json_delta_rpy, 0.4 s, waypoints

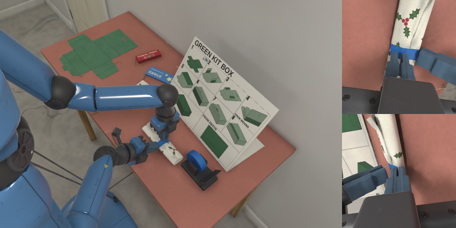R 418 -42 30, 81 2 -58, -58 -2 -81, 2. L 466 -33 45, -8 0 -100, -100 -2 8, 6. Camera 164 -470 919, 36 46 -81, 79 -61 0

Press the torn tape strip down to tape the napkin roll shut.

{"right": {"position": {"x": 0.1, "y": -0.1, "z": 0.0}, "grip": 0.03}, "left": {"position": {"x": -3.8, "y": -7.0, "z": -9.4}, "rotation": {"roll": -0.1, "pitch": 0.3, "yaw": 0.0}, "grip": 0.09}}
